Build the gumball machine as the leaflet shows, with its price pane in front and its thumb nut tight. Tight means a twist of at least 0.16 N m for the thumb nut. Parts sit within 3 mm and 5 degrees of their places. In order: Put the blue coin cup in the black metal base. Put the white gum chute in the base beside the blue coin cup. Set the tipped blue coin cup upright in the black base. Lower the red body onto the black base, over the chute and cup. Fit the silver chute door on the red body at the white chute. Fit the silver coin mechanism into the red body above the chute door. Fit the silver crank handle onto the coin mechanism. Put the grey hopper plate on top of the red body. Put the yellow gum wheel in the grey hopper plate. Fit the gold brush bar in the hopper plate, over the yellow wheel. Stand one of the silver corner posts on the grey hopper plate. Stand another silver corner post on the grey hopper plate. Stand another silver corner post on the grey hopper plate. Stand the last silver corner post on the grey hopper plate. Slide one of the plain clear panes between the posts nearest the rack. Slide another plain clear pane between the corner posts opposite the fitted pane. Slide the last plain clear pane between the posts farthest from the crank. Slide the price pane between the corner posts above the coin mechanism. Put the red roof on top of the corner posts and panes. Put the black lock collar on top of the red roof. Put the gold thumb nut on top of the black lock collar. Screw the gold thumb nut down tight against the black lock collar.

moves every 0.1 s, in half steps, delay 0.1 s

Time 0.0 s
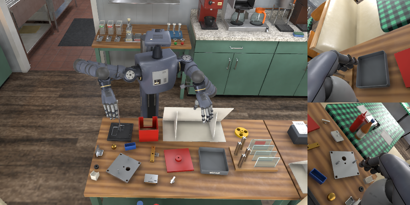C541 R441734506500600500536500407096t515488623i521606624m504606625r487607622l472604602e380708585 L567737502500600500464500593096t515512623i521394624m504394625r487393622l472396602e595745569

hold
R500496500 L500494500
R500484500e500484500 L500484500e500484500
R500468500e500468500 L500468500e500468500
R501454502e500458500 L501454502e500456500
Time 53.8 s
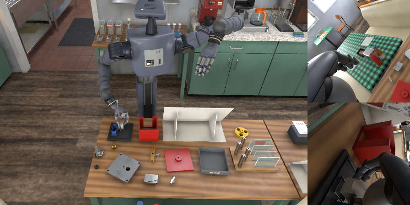C541 R445791537499582443600500499027t515525624i523568625m506567625r490543556l478542551e407732636 L560661505491598485549517585096t515512623i521394624m504394625r487393622l472396602e621638595

hold
R496506498498498501500
R495512497497498500500
R496512498497500500500
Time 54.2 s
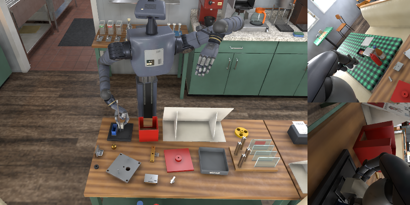C541 R445792536500582443600500499027t515525624i523568625m506567625r490543556l478542551e406732636 L560661505491598485549517585096t515512623i521394624m504394625r487393622l472396602e621638595

R500510500
R501510502
R500510500
hold
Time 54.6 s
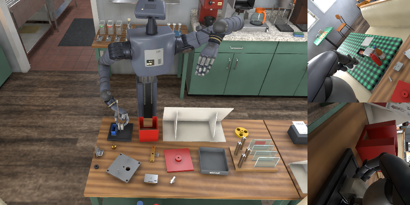C541 R445794537499581442600500499027t515525624i523568625m506567625r490543556l478542551e407732636 L560661505491598485549518585096t515512623i521394624m504394625r487393622l472396602e621638595

hold
hold
R501506494
R501508494t500510498i500496499m500495498
Rt500503500i500499500m500498500
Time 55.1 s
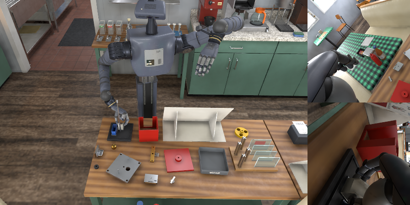C541 R445795536499581442600500499027t515525624i523567625m506567625r490543556l478542551e407733636 L560661505491598485549518585096t515512623i521394624m504394625r487393622l472396602e621638595

Rt500499500i500501500m500501500
Rt500498500i500502500m500502500
Rt500497500i500504500m500504500
Rt500496500i500504500m500504500
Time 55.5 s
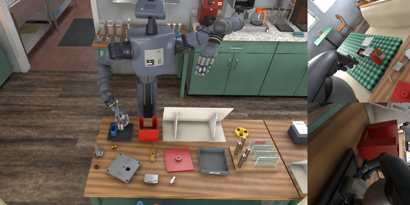C541 R445795536499581442600500499031t516523624i523569625m506569625r490543556l478542551e407733635 L560661505491598485549517585096t515512623i521394624m504394625r487393622l472396602e621638595

Rt499492500i500506500m500507500r500498504l500500503
Rt499491500r500499504l500499503
Rt499491500r500498507l501498506
Rt500491500i500502500l500499504
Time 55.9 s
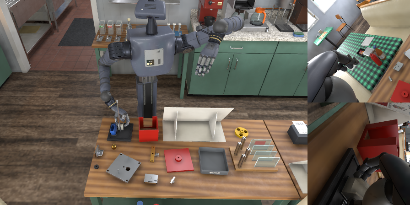C541 R445795536499581442600500499040t515521624i523575625m506576625r490542559l478541553e407733635 L560661505491598485549518585096t515512623i521394624m504394625r487393622l472396602e621638595

Rr499500504l500500503
Rt500491501r500500502l500500502
Rr500500502
Rt500491501
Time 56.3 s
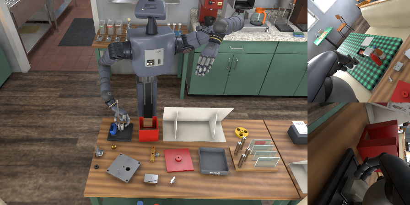C541 R445795536499581442600500499043t515519624i523577625m506576625r490541564l478540558e407733636 L560661505491598485549518585096t515512623i521394624m504394625r487393622l472396602e621638595

Rt501491501l500500501
R496500498t501491501r500499501
R497490503
R496474508t500491501l501499501
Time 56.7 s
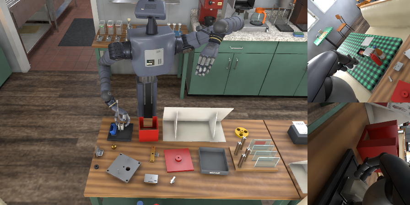C541 R445794536499581442600500499045t515517624i523577625m506576625r490540566l478540559e407733636 L560661505491598485549518585096t515512623i521394624m504394625r487393622l472396602e621638595

R496452514
R497436518t500502500e493468523
R497444515t500506499
R499460508t500507499
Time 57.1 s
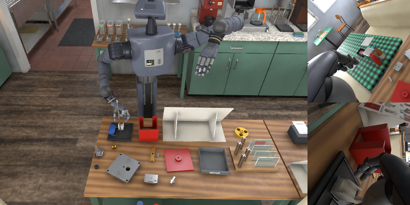C541 R444784539499582442600500499051t515511625i523577625m506576625r490540566l479539560e405726640 L560661505491598485549517585096t515512623i521394624m504394625r487393622l472396602e621638595

R501480502
hold
Rt500501500
hold
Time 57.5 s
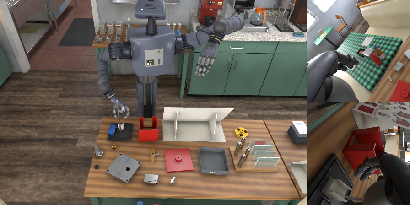C541 R444780540499582442600500499046t515516624i523577625m506576625r490540566l479539560e405726641 L560661505491598485549517585096t515512623i521394624m504394625r487393622l472396602e621638595

B499500499
B494500490
R498500501 B486500473
L495498504 B477501456
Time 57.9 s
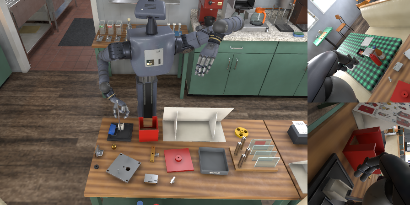C541 R443780542498582442600501497045t515517624i523577625m506576625r490540566l479539560e405726647 L558661504490598486551517584096t515512623i521394624m504394625r487393622l472396602e619638593

L492496506 B470502444
R495498507 B467502440
B469502445
B475501455
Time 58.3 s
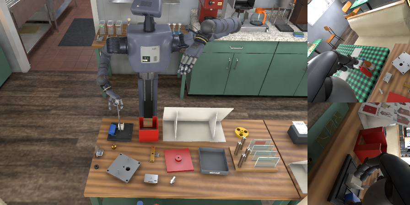C541 R428780566489581443598500480045t515517624i523577625m506576625r490540566l479539560e410725675 L535661509488598487564517574096t515512623i521394624m504394625r487393622l472396602e611638585

B483501470
R503502495 B493500487
R502502493 L503504495
hold
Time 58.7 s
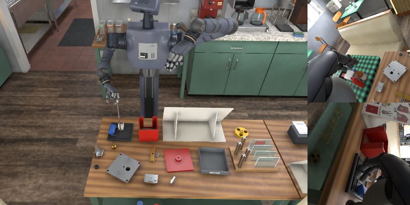C541 R424780576484581444596500473045t515517624i523577625m506576625r490540566l479539560e412725684 L526661512487598488570518569096t515512623i521394624m504394625r487393622l472396602e609638582

hold
L500498503
hold
hold
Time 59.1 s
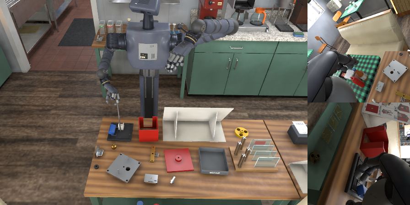C541 R424780576484581444596500473045t515517624i523577625m506576625r490540566l479539560e412725683 L526661511487598488570517569096t515512623i521394624m504394625r487393622l472396602e609638583

hold
R495498491506504498500t500496500i500505500m500505500
R489494483512508493500t500487500i500513500m500514500
R483492475520512487500t500479500i500518500m500521500
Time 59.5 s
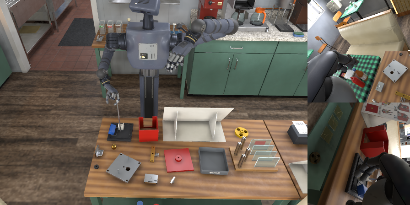C541 R424780574484583447596500471049t515515624i523579625m506579625r490540566l479539560e411728681 L526661511487598488570517569096t515512623i521394624m504394625r487393622l472396602e609638583

R477494468526516484500t500481500i500518500m500519500
R476494463529518485500i500512500
R476492463529518485500
R477494462527518483500
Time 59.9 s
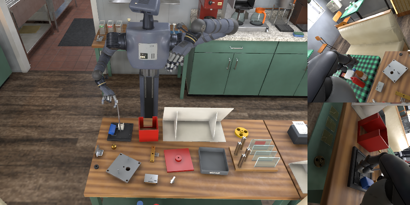C541 R419778568489593466591496459091t515494624i524600625m506600625r490540566l479539560e402738668 L526661511487598488570517569096t515512623i521394624m504394625r487393622l472396602e609638583

R479494461527518483500e466534429
R481496464527518483500
R484498464529518485500
R487498464529518485500
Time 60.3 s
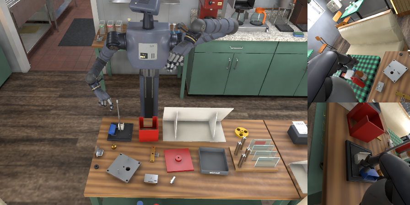C541 R415778561499599488584494446092t515494624i524600625m506600625r490540566l479539560e394744652 L526661511487598488570517569096t515512623i521394624m504394625r487393622l472396602e609638583

R490498465526518484500
R491500466526518484500
R491500466527518483500
R492500465525518483500
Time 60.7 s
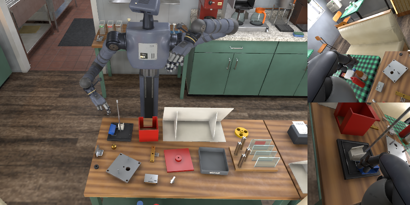C541 R413778554511599508575497434092t515494624i524600625m506600625r490540566l479539560e389746639 L526661511487598488570517569096t515512623i521394624m504394625r487393622l472396602e609638583

R494502467522520482500
R494502467517522479500
R497502467512524477500
R496502470512526477500
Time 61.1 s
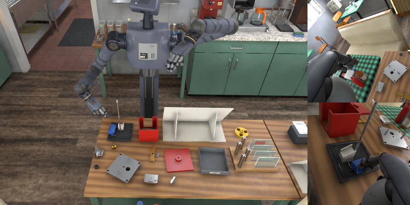C541 R412778547529594520563497422092t515494624i524600625m506600625r490540566l479539560e389749630 L526661511487598488570517569096t515512623i521394624m504394625r487393622l472396602e609638583

R496504470511528478500
R498504468511528478500
R498506468512526477500e524518478
R498506468510526477500
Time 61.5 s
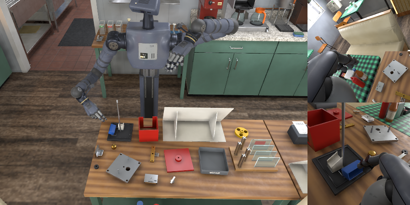C541 R412778540548585521545496411092t515494624i524600625m506600625r490540566l479539560e394752625 L526661511487598488570517569096t515512623i521394624m504394625r487393622l472396602e609638583

R499508470511526478500
R499508473512526477500
R499506473511526478500
R503508475510526477500
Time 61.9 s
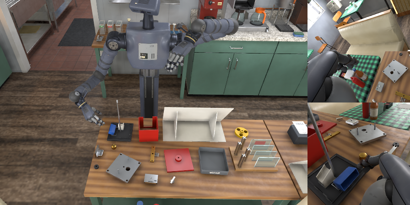C541 R412780533567573516526498403092t515494624i524600625m506600625r490540566l479539560e398755622 L526661511487598488570517569096t515512623i521394624m504394625r487393622l472396602e609638583

R508512478507526477500
R518516481504526476500
R523518484501526476500
R522516490502520480500
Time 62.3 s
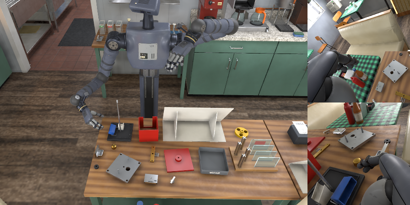C541 R416782528581559504506500400092t515494624i524600625m506600625r490540566l479539560e406758622 L526661511487598488570517569096t515512623i521394624m504394625r487393622l472396602e609638583

R518512493502514486500
R509508495499508493500
hold
hold
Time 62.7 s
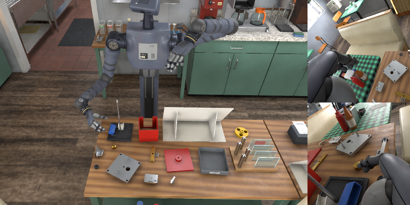C541 R419784526586551497497500400092t515494624i524600625m506600625r490540566l479539560e411759623 L526661511487598488570517569096t515512623i521394624m504394625r487393622l472396602e609638583

hold
R506508501502500499500
R510518500
R516528497500500497500
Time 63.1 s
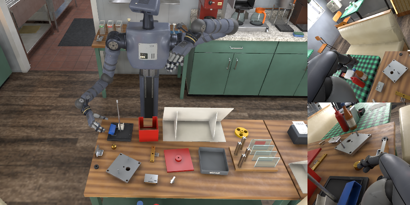C541 R420786526586550497497501400092t515494624i524600625m506600625r490540566l479539560e411760623 L526661511487598488570517569096t515512623i521394624m504394625r487393622l472396602e609638583

R520536497501500494500
R527536496e509502498
R533532497500500497500e501500504
R527524499
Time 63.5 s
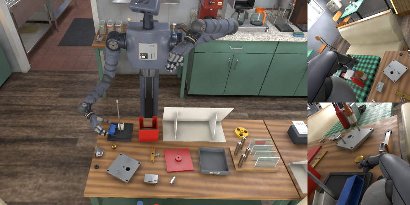C541 R426793525588547498497501400092t515494624i524600625m506600625r490540566l479539560e413760622 L526661511487598488570517569096t515512623i521394624m504394625r487393622l472396602e609638583

R518514501
R511506501
hold
hold
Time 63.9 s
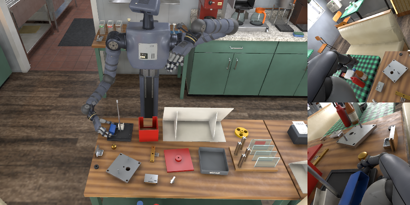C541 R429795525588547498497501400092t515494624i524600625m506600625r490540566l479539560e415760623 L526661511487598488570517569096t515512623i521394624m504394625r487393622l472396602e609638583

hold
R498500501499500493500
R500500503498500488500t500505500i500495500m500495500
R500500503500500490500i500494500
R500500500t500505500m500495500
